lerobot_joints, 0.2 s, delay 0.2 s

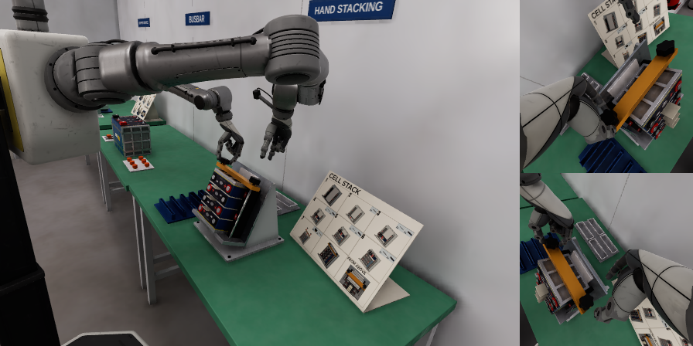R joints 81 84 -94 97 -73 52 -163, 556 -332 357, -39 12 -91, 91 21 -36, 42, tips 12 11 134, 16 91 135, 7 47 80, -11 43 71. L joints 82 23 -83 93 77 -63 53, 580 -121 279, -40 12 -91, -71 60 38, 18, tips 15 -27 134, 16 -74 135, 7 -49 68, -11 -46 60. Torso joints 885. Base. Camera -231 -896 682, 74 55 -38, 62 -78 7
{"right_j1.pos": 81.0, "right_j2.pos": 83.8, "right_j3.pos": -93.6, "right_j4.pos": 97.5, "right_j5.pos": -73.4, "right_j6.pos": 52.1, "right_j7.pos": -163.3, "right_grip.pos": 41, "right_thumb_x.pos": 12.0, "right_thumb_y.pos": 10.6, "right_thumb_z.pos": 134.0, "right_index_x.pos": 16.3, "right_index_y.pos": 91.0, "right_index_z.pos": 135.4, "right_middle_x.pos": 7.1, "right_middle_y.pos": 46.7, "right_middle_z.pos": 79.8, "right_ring_x.pos": -10.7, "right_ring_y.pos": 43.3, "right_ring_z.pos": 71.5, "left_j1.pos": 82.2, "left_j2.pos": 22.7, "left_j3.pos": -83.4, "left_j4.pos": 92.8, "left_j5.pos": 77.4, "left_j6.pos": -63.2, "left_j7.pos": 53.1, "left_grip.pos": 18, "left_thumb_x.pos": 14.7, "left_thumb_y.pos": -27.0, "left_thumb_z.pos": 133.9, "left_index_x.pos": 15.6, "left_index_y.pos": -74.3, "left_index_z.pos": 135.2, "left_middle_x.pos": 7.3, "left_middle_y.pos": -48.8, "left_middle_z.pos": 68.0, "left_ring_x.pos": -10.7, "left_ring_y.pos": -46.2, "left_ring_z.pos": 60.0, "t1.pos": 884.6, "forward.pos": 0.0, "left.pos": 0.0, "turn_left.pos": 0.0}

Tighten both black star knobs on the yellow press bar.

{"right_j1.pos": 81.0, "right_j2.pos": 83.8, "right_j3.pos": -93.6, "right_j4.pos": 97.5, "right_j5.pos": -73.4, "right_j6.pos": 52.1, "right_j7.pos": -163.3, "right_grip.pos": 41, "right_thumb_x.pos": 12.5, "right_thumb_y.pos": 10.6, "right_thumb_z.pos": 134.1, "right_index_x.pos": 16.3, "right_index_y.pos": 90.4, "right_index_z.pos": 135.4, "right_middle_x.pos": 7.1, "right_middle_y.pos": 46.7, "right_middle_z.pos": 79.9, "right_ring_x.pos": -10.7, "right_ring_y.pos": 43.3, "right_ring_z.pos": 71.6, "left_j1.pos": 81.7, "left_j2.pos": 23.0, "left_j3.pos": -82.5, "left_j4.pos": 92.2, "left_j5.pos": 79.2, "left_j6.pos": -62.0, "left_j7.pos": 47.9, "left_grip.pos": 19, "left_thumb_x.pos": 14.7, "left_thumb_y.pos": -26.2, "left_thumb_z.pos": 133.9, "left_index_x.pos": 15.5, "left_index_y.pos": -76.4, "left_index_z.pos": 135.4, "left_middle_x.pos": 7.3, "left_middle_y.pos": -48.3, "left_middle_z.pos": 68.0, "left_ring_x.pos": -10.7, "left_ring_y.pos": -46.1, "left_ring_z.pos": 60.3, "t1.pos": 884.6, "forward.pos": 0.2, "left.pos": 0.0, "turn_left.pos": 0.0}
